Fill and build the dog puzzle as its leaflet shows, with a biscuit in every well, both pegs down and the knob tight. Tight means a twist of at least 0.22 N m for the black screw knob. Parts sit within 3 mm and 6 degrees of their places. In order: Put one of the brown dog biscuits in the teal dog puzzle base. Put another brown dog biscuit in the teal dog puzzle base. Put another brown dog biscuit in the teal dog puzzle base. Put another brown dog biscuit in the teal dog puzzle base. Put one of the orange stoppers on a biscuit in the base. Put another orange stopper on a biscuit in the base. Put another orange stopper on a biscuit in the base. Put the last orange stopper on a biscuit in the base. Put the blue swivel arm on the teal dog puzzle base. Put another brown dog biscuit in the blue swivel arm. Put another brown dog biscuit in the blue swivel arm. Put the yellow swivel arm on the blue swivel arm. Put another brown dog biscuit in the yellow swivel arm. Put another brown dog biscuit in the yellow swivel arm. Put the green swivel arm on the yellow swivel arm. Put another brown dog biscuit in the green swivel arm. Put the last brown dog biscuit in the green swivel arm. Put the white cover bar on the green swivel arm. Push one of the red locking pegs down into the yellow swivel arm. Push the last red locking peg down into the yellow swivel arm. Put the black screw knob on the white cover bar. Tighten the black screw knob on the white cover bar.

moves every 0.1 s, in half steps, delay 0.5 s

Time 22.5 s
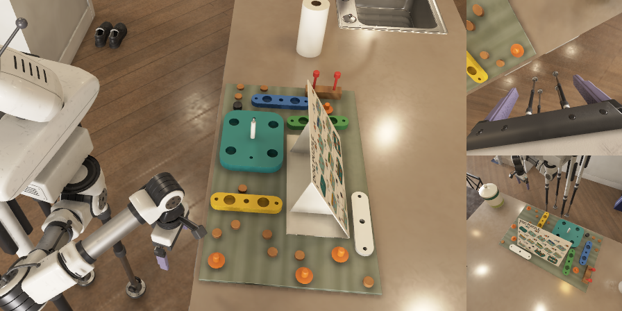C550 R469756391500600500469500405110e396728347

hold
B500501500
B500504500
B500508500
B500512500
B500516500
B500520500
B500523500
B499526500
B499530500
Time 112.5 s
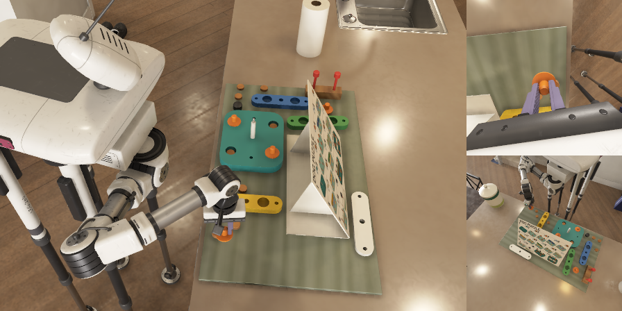C550 R501784421499600500400499494019e422734374

R518496593501504498500e616504521
R508498595501504498500e609502529
R498498598501504498500e608504539
R489498601500504500500e607500550
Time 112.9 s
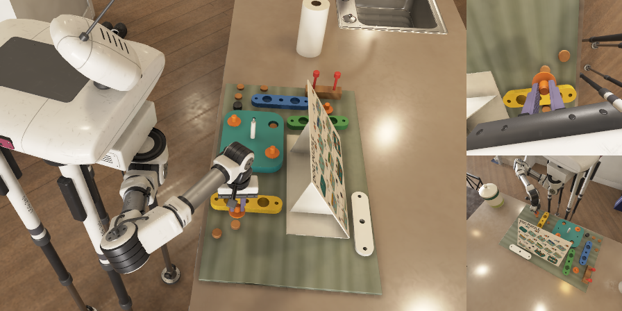C550 R510783441500600500400500496019e446727374

R485498601502504501500e607502559
R483496600502504501500e602500568
R480496598e599502578
R478498597500504500500e593502585
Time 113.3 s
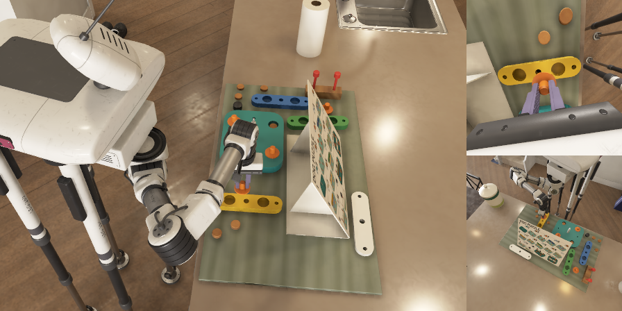C550 R513782462500600500400500500019e472727379

R481498599e587508592
R484502594503504499500e577512593
R487518575e555508576
R490536553500504500500e534504556
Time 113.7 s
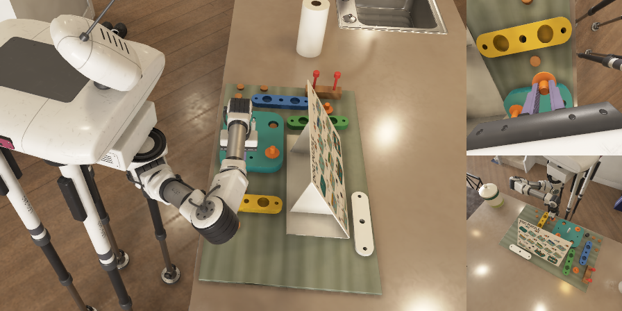C550 R509782484500600500400500503019e495727392

R495544527e519508528
R499538506
R499522497
R498508499
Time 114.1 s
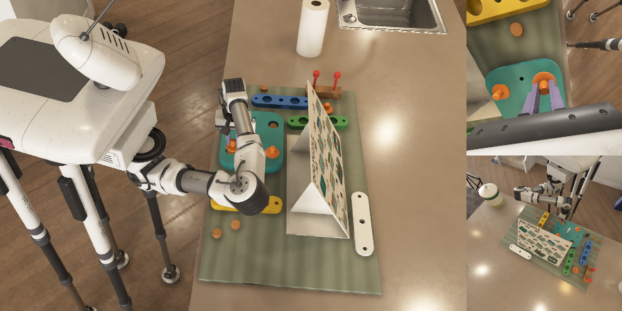C550 R505782504500600500400500505019e514728413

hold
hold
hold
R501502498
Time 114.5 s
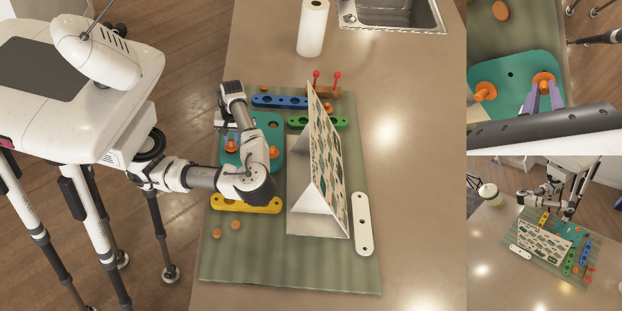C550 R504790509500600500400500507019e519729421

R499504497503500499500
R497506496
R499508497
R501510498
R500508500
R500508500
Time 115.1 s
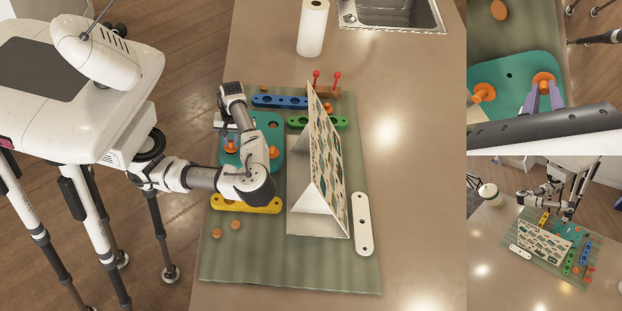C550 R504791509500600500400500507019e519730420

R500508500
R500508500
R498508499
R500500500
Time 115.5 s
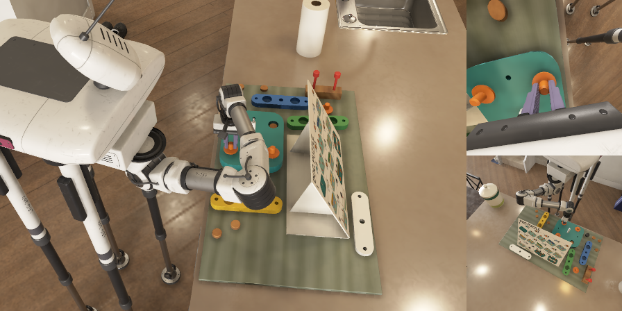C550 R504793509500600501400500507019e519731419

hold
hold
hold
hold
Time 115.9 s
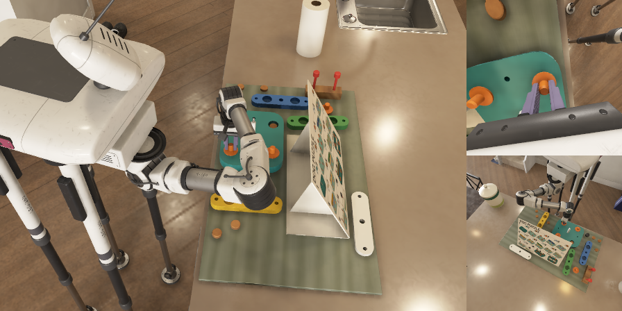C550 R504794509500600501400500507019e520731419

hold
R500500500500500500521
hold
hold
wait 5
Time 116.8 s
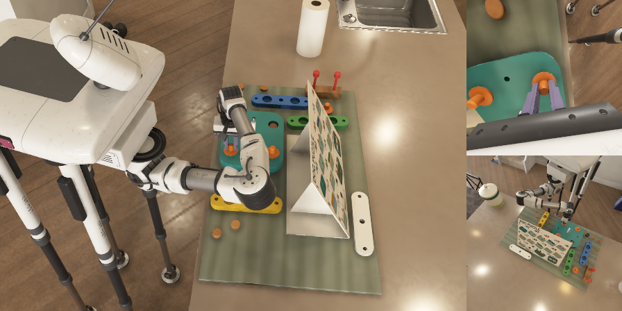C550 R504794509500600501400500507020e519731419

R500478500
R500454500500500500505
R503432504
R510420512
R523430530e507476533
R535448550e531508557
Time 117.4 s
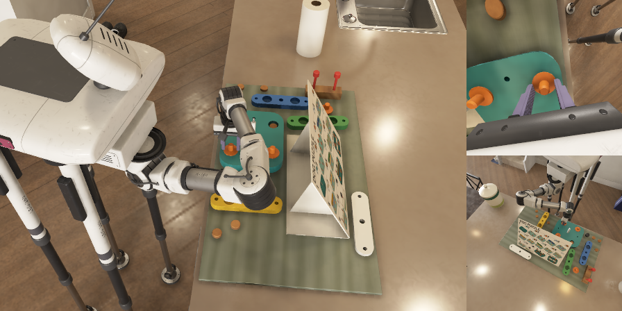C550 R504794509500600501400500507040e519731419

R546464563e535514571
R552476568498500499500e525502572
R552480573
R551480575
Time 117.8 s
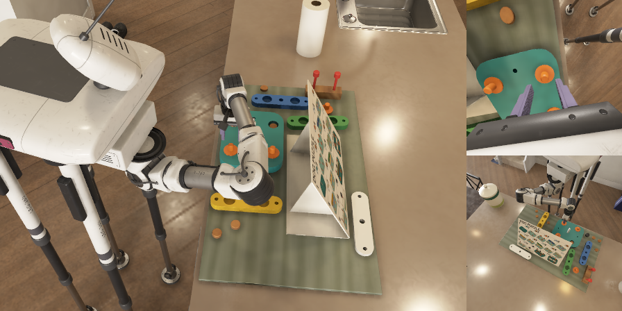C550 R505781510500600501400500507045e517726420

R547482570
R540484562
R532488546
R526492532
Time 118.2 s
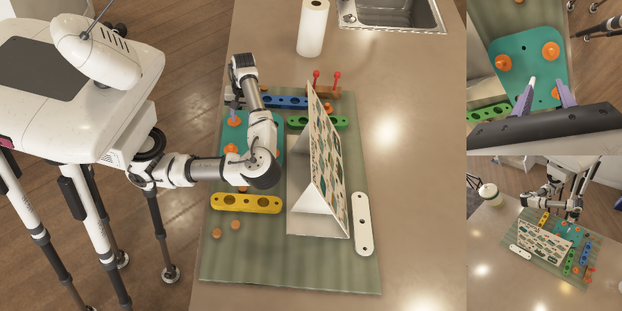C550 R514772522500600500400500507045e523726433

R514496516
hold
R500500500
hold
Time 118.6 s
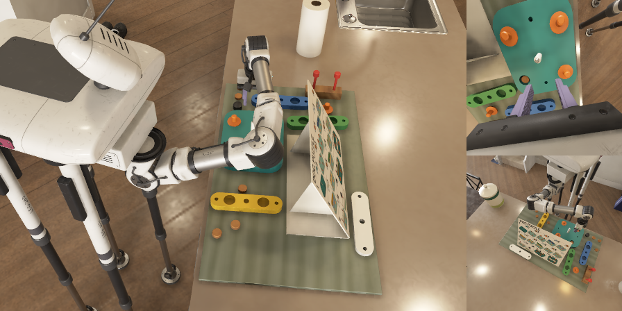C550 R524768538500600500400500507045e526724449

hold
R501500498
hold
R499500497 B500501500
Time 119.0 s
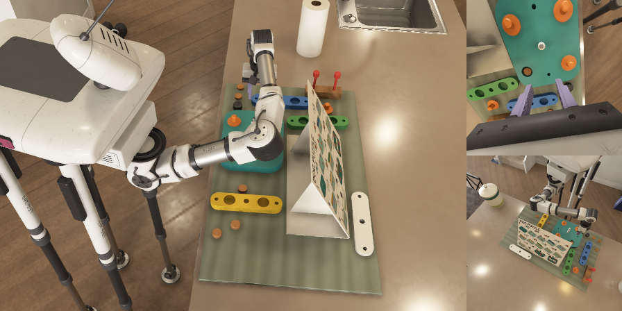C550 R527766542500600500400500507045e526724453

R499500497 B499502500
R500500496 B499503500
R500500496 B499503500
R501500494 B499503500
R500500491 B499503500
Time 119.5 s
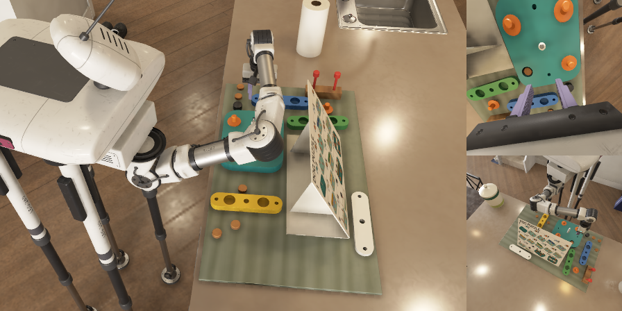C550 R527766542501600500400501507045e526724453

R500500491 B499504500
R500500491 B498504500
R500500491 B498505500
R499500488 B498505500
